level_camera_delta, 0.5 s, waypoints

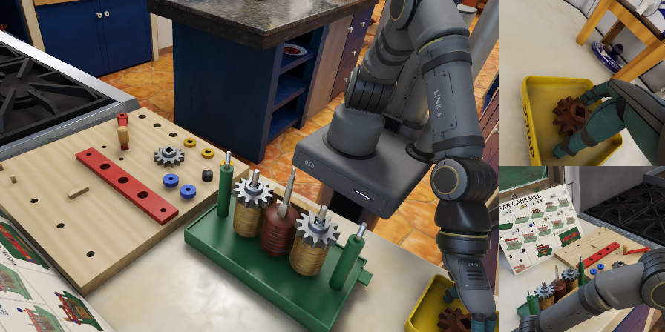R 367 453 252, 15 99 -5, -10 -4 -99, 78, tips 13 -6 105, 18 85 105, 3 85 106. Base. Camera 471, 7 61 79, 99 -11 0

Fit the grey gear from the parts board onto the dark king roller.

R500431500500500500501t500500500i500501500m500500500 B500500500
